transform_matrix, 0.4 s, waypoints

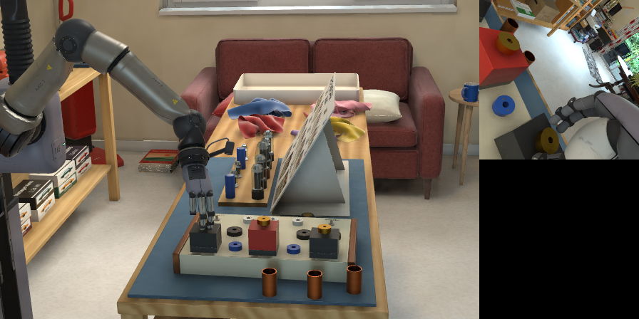R 535 -300 115, -1 -2 -100, 29 -96 2, 35, tips 12 15 105, 20 62 105, 5 63 105, -8 35 51. Base. Camera 800 -1706 718, -13 94 -31, 99 12 -3
matrix: 0.956 0.293 -0.005 0.535 0.293 -0.956 -0.021 -0.300 -0.011 0.018 -1.000 0.115; gripper: 0.035; thumb: 0.012 0.015 0.105; index: 0.020 0.062 0.105; middle: 0.005 0.063 0.105; ring: -0.008 0.035 0.051
base: 0.000 0.000 0.000

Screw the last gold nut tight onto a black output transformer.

matrix: 0.324 0.946 0.008 0.534 0.946 -0.324 -0.014 -0.298 -0.011 0.012 -1.000 0.115; gripper: 0.034; thumb: 0.013 0.016 0.105; middle: 0.006 0.063 0.105; ring: -0.008 0.034 0.055
